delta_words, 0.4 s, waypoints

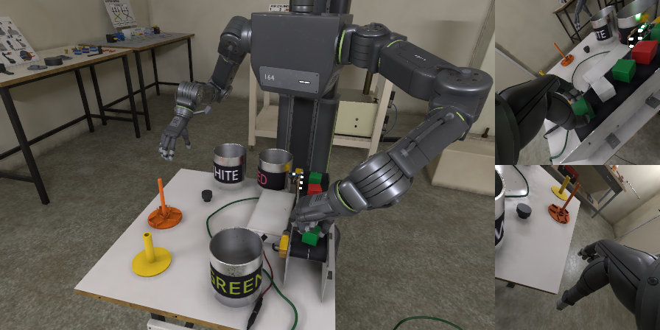R -222 456 910, 0 100 0, -48 0 -87, 81, tips 13 -10 103, 18 89 104, 3 90 105, -11 90 102, -24 88 86. L 139 419 484, 6 99 14, 91 0 -42, 25, tips 13 -19 104, 20 -57 106, 6 -57 106, -8 -34 50, -17 -33 45. Base. Camera 1196, 1 48 88, 100 -2 0

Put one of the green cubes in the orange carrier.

R tipaway 0 L left 1 up 14 close 15t501485496i499509498m500508498r500499497l500499498 B500500500
